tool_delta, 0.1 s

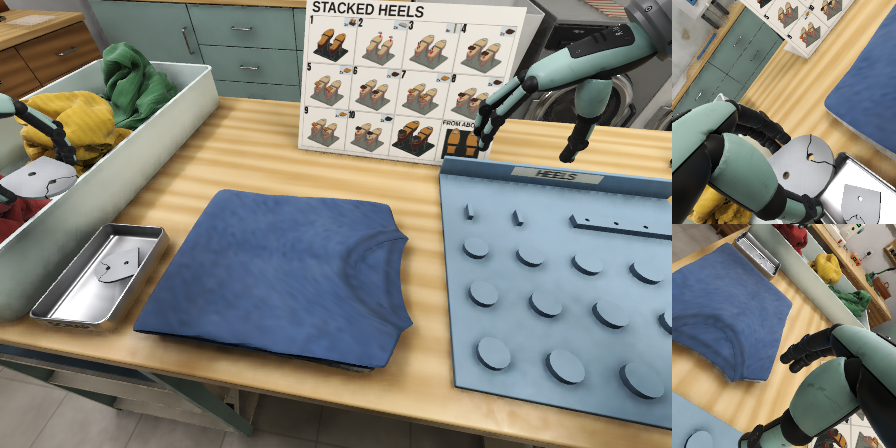R 205 179 277, 0 100 0, -95 0 32, 71, tips 13 -3 104, 17 80 105, 4 81 105. L -324 200 256, 0 100 1, -31 1 -95, 55, tips 13 -5 105, 18 -73 105, 4 -73 105. Base. Head 0 29. Camera 399, 0 74 67, 100 0 0

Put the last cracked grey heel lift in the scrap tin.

R500500500t500500500i500500500m500500500 L494523526499500498485t500497500i500501500m500502500 B500500500
